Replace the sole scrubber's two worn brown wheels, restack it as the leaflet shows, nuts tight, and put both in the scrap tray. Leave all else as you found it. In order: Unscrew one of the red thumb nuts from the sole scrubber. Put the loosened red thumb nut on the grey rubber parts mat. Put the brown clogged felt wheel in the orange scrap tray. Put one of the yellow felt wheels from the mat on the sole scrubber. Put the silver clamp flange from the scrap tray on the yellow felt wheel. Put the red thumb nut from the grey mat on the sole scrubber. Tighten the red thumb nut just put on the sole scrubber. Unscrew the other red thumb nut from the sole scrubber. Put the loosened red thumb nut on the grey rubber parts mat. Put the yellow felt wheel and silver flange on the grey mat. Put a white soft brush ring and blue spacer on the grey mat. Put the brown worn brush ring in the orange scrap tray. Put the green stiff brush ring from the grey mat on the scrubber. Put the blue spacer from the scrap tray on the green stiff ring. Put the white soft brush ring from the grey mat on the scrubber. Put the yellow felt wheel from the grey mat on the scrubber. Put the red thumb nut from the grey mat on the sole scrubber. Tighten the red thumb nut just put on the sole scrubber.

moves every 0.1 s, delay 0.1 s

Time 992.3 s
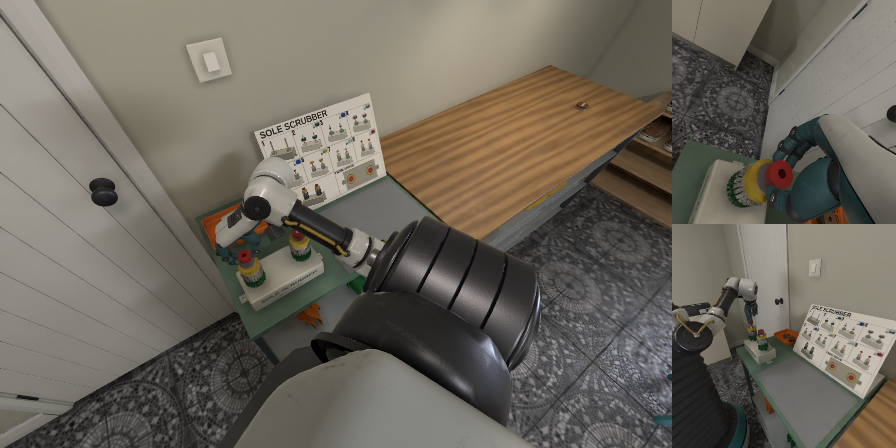C552 R452640339501600500405500468024t515527624i524566625m506566625r490543555l478542551e539621315 E443552

R499503499500503500500
R499503499500518500500
R499501499500534500500
R499500499501543500500
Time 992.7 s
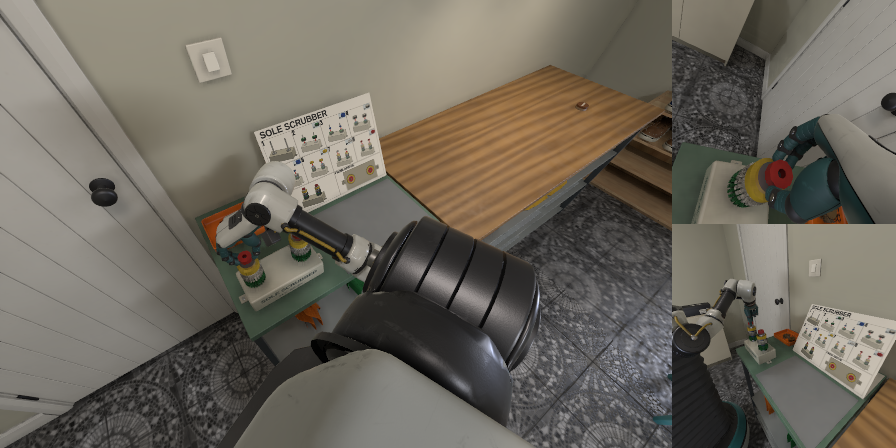C552 R451641339501600499401500483024t515526624i524566625m506566624r490543555l478542551e539622313 E443552

R499500499501543500500
R499499499500533500500
R499499499500520500500t501509498i499496499m500497499
R499500500500509499500t501503500i500499500m500499500
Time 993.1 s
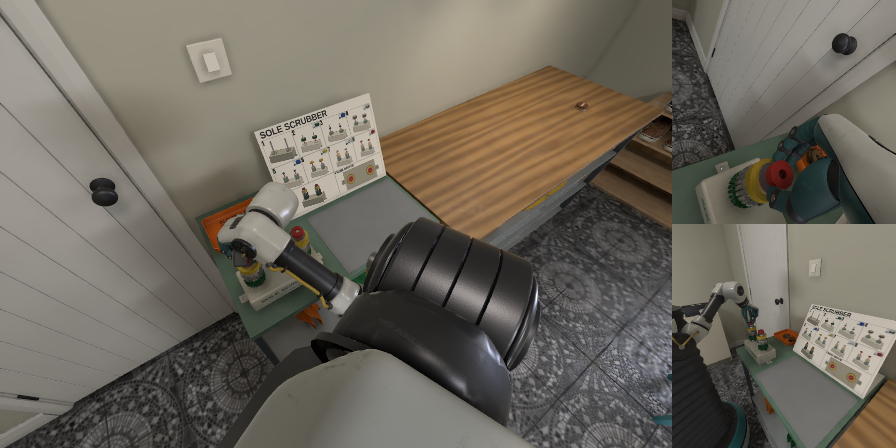C552 R451641340500600499405500533024t514526624i524566625m506566625r490543555l478542551e532630294 E443552

Rt501499500i500501500m500501500
Rt501497500i500503500m500503500
Rt501495500i500505500m500505500
R499499499t501494500i500507500m500506500r500498504l501498504
